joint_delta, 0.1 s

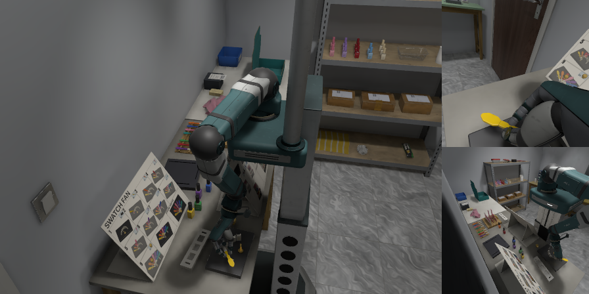R joints -72 88 125 -70 46, 122 301 81, -37 27 -89, 80 59 -15, 0, tips 17 38 124, 16 57 125, 7 45 63. Torso joints 936. Base. Camera -74 1110 1193, 20 -77 -60, -97 -23 -3

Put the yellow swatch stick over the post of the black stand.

R408556518343558500t501513495i502486495m500500500 B500500500
